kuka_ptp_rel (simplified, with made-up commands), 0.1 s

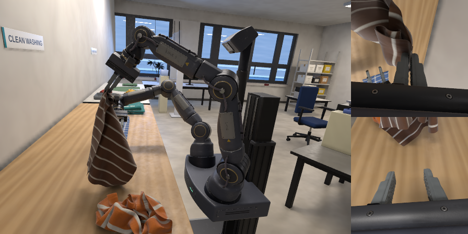R joints 28 38 28 71 25 79 74, 548 -164 955, 0 88 -48, 100 4 7, 44. L joints -41 23 -14 51 -16 80 -71, 547 80 1202, 55 -18 -81, 83 1 56, 3. Torso joints 377. Base. Camera 455 839 1318, -21 -94 -28, -98 19 7

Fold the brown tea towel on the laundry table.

R: PTP_REL {A1 0.61, A2 -0.10, A3 0.07, A4 0.77, A5 1.02, A6 -0.09, A7 0.41}
L: PTP_REL {A1 -0.22, A2 -0.14, A3 0.04, A4 -0.08, A5 -0.18, A6 0.10, A7 0.11}
L: GRIP(0.0)
